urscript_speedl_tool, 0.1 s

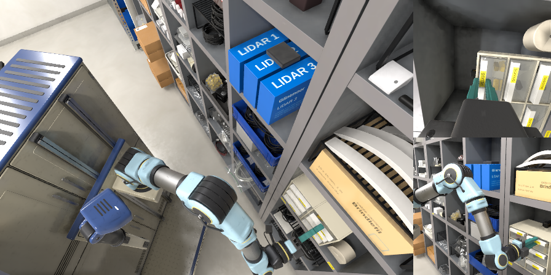R 290 897 118, 88 0 47, 0 100 0, 14. Camera 1927, -10 87 49, 99 12 0

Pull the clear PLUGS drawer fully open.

speedl(in_tool([0.002, -0.001, -0.124, 0.00, 0.00, 0.00]), a=5)
rq_move(255)
